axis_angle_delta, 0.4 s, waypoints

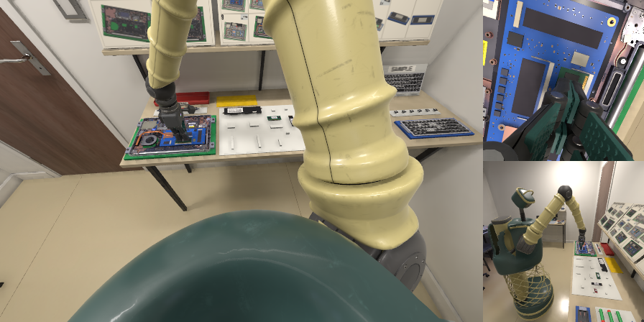R 677 -30 34, 0 0 -100, -93 38 0, 0. Base. Head -27 54. Camera 116 -33 540, 53 -27 -81, -45 -89 0

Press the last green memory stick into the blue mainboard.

position: -0.2 -2.8 1.7; gripper: 4.0
base: 0.0 0.0 0.0
